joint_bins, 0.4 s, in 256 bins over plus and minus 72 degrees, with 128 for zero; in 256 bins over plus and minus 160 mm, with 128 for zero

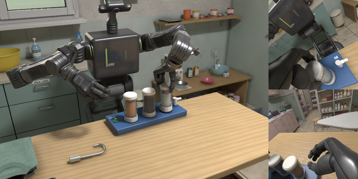R joints 72 67 -50 107 -83 51 -128, 523 -212 185, 0 77 -64, 100 0 0, 6, tips 15 36 124, 24 58 126, 6 58 126, -10 41 66, -22 39 59. L joints 114 4 -115 42 146 -115 -132, 509 70 146, -1 0 -100, 99 15 -1, 50, tips 15 -13 124, 24 -78 125, 6 -78 125, -10 -41 57, -21 -41 52. Torso joints 231. Camera 1401 -472 576, -85 37 -39, 41 91 -3

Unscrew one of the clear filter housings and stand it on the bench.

126 128 127 128 128 126 127 17 128 128 128 128 128 128 128 128 128 128 128 128 128 128 128 123 143 144 143 125 147 167 93 128 128 128 128 128 128 128 128 128 128 126 127 128 128 128 133
